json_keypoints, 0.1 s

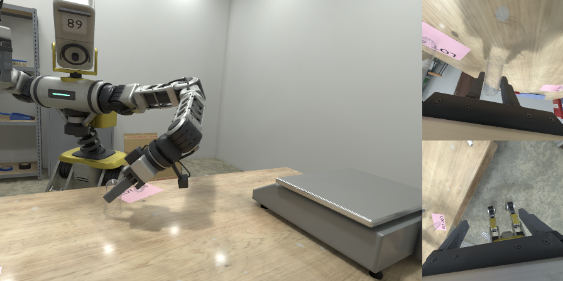R 401 45 280, 0 0 -100, 0 -100 0, 110. L 436 439 49, 15 -70 -70, 98 21 0, 35. Camera 935 765 298, -96 -22 -19, -24 97 9
{"right": {"points": [400.9, 44.8, 399.9, 400.9, 109.8, 279.9, 400.9, -20.2, 279.8]}, "left": {"points": [418.6, 522.8, 133.7, 462.8, 445.0, 49.3, 409.4, 433.7, 49.4]}}

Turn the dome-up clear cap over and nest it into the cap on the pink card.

{"right": {"points": [400.7, 44.5, 400.0, 400.7, 109.6, 280.0, 400.7, -20.4, 279.9]}, "left": {"points": [420.9, 513.3, 149.4, 460.7, 444.2, 56.2, 410.9, 434.1, 56.3]}}
